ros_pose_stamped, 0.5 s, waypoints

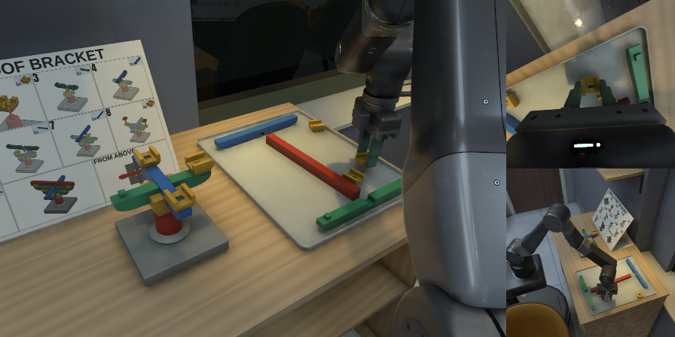R 487 -377 43, 0 0 -100, -95 32 0, 33. Base. Camera 49 217 488, 68 -46 -57, -55 -84 2
pose: {position: {x: 0.4871, y: -0.3766, z: 0.0431}, orientation: {x: -0.582, y: 0.813, z: 0.000, w: 0.001}}
gripper: {position: 0.0331}
base: {forward: 0.0000, left: 0.0000, turn_left: 0.000}

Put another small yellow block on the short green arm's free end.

pose: {position: {x: 0.4860, y: -0.3763, z: 0.0750}, orientation: {x: -0.582, y: 0.813, z: 0.000, w: 0.001}}
gripper: {position: 0.0231}
base: {forward: 0.0000, left: -0.0002, turn_left: 0.000}
